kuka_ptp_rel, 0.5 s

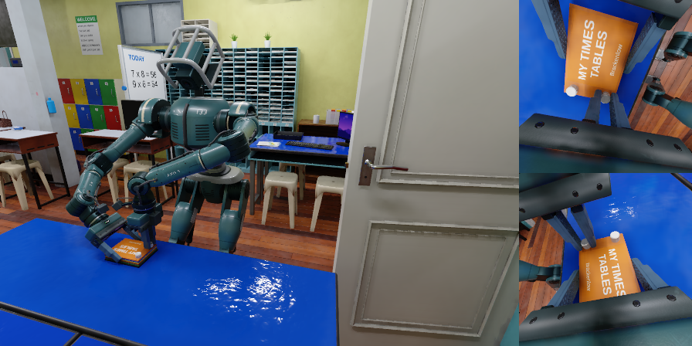R joints 51 26 -65 72 -78 58 -69, 511 -13 24, -3 77 -64, 100 4 0, 90. L joints 87 16 -110 83 90 -69 -21, 481 47 40, 0 0 -100, -100 -4 0, 16. Torso joints 349. Base. Camera 1062 596 540, -90 -28 -33, -30 95 1

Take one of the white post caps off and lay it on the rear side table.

R: PTP_REL {A1 0.03, A2 0.04, A3 0.06, A4 -0.02, A5 0.03, A6 0.08, A7 -0.04}
R: GRIP(79.7)
L: PTP_REL {A1 0.36, A2 0.32, A3 0.21, A4 0.53, A5 0.12, A6 -0.32, A7 0.12}
L: GRIP(0.0)
